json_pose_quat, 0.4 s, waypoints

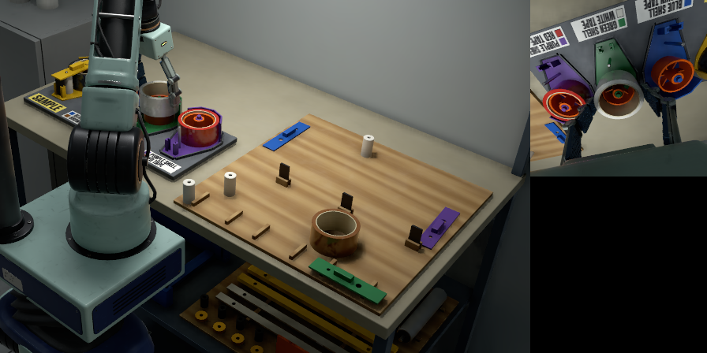R 498 350 92, 19 0 -98, 0 100 0, 94. Base. Camera -630 -768 954, 67 47 -57, 61 -79 7
{"arm": {"position": [0.498, 0.350, 0.092], "rotation": [0.097, -0.002, 0.995, 0.002], "gripper": 0.094}, "base": [0.000, 0.000, 0.000]}

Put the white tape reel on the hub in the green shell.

{"arm": {"position": [0.497, 0.349, 0.063], "rotation": [0.098, -0.002, 0.995, 0.002], "gripper": 0.084}}
